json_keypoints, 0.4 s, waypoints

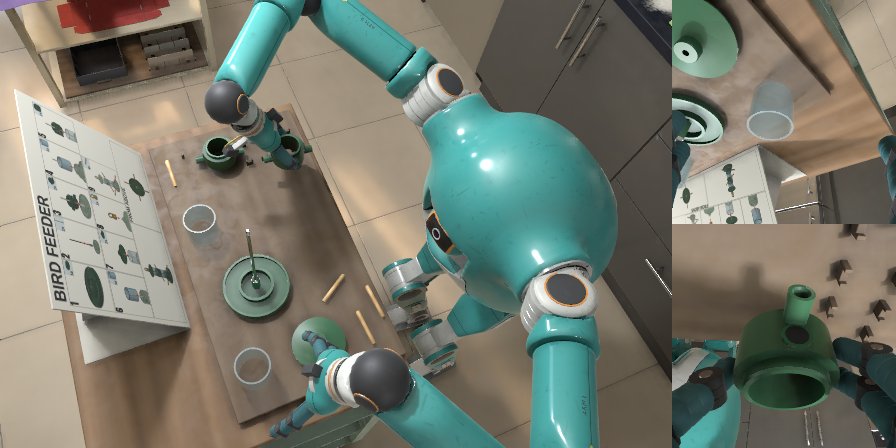R 386 -273 92, -47 -7 -88, 16 -99 0, 61, tips 0 -38 145, 12 40 146, -12 39 147. L 532 191 160, 33 -31 -89, 67 74 -1, 126, tips 0 75 145, 12 -74 147, -12 -74 147. Base. Camera 597 357 1019, -23 -41 -88, -93 37 7
{"right": {"points": [441.9, -264.5, 197.4, 379.6, -233.0, 91.8, 392.2, -312.6, 91.4], "thumb": [0.0, -38.3, 145.5], "index": [11.5, 39.8, 146.3], "middle": [-11.5, 39.1, 146.6]}, "left": {"points": [492.7, 228.0, 267.5, 581.3, 245.4, 159.8, 483.1, 137.3, 160.6], "thumb": [0.0, 75.1, 145.4], "index": [11.5, -74.1, 146.5], "middle": [-11.5, -74.1, 146.5]}, "base": [0.0, 0.0, 0.000]}

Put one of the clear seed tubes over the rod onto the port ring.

{"right": {"points": [441.6, -264.5, 197.9, 380.5, -240.3, 92.2, 390.8, -305.1, 91.8], "thumb": [0.0, -25.1, 143.4], "index": [11.5, 33.8, 145.6], "middle": [-11.5, 22.2, 144.3]}, "left": {"points": [503.4, 159.4, 254.4, 587.6, 195.9, 148.1, 517.3, 67.8, 148.9]}}
